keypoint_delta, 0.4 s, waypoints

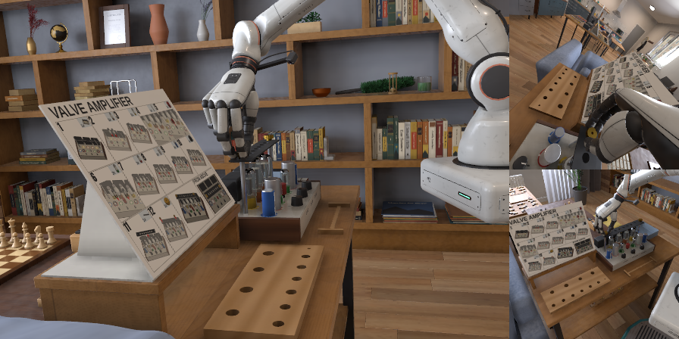R -42 186 1164, 1 100 0, -45 0 -89, 16, tips 21 47 176, 35 83 178, 9 85 178, -14 60 80, -31 59 72. Base. Camera 1178, -1 20 98, 100 6 0

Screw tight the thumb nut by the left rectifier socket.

R501499499499500479498500521t503529489i496485494m499487494r500501499l501500500 B500500500
